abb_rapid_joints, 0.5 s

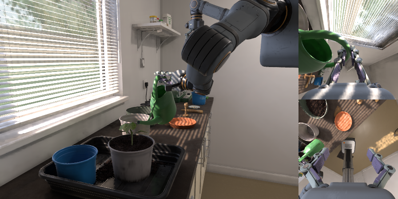R joints 96 -22 20 2 -116 23, 625 15 497, 0 0 -100, 0 -100 0, 106. L joints -49 62 137 -68 -65 36, 436 364 348, 94 33 10, -17 21 96, 13. Torso joints 945. Camera -396 807 425, 89 -42 -19, -43 -90 -1
T_ROB_R: MoveAbsJ [95.7,-22.1,20.5,2.3,-115.7,23.0], vmax, fine, tool0;
T_ROB_R: g_MoveTo 105.9;
T_ROB_L: MoveAbsJ [-49.2,61.7,137.3,-67.9,-64.8,35.8], vmax, fine, tool0;
T_ROB_L: g_MoveTo 13.1;
Set_torso [945.2];

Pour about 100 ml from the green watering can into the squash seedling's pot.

T_ROB_R: MoveAbsJ [95.3,-22.1,21.3,2.2,-116.1,23.0], vmax, fine, tool0;
T_ROB_L: MoveAbsJ [-48.9,61.2,136.9,-68.5,-65.6,37.0], vmax, fine, tool0;
T_ROB_L: g_MoveTo 0.0;
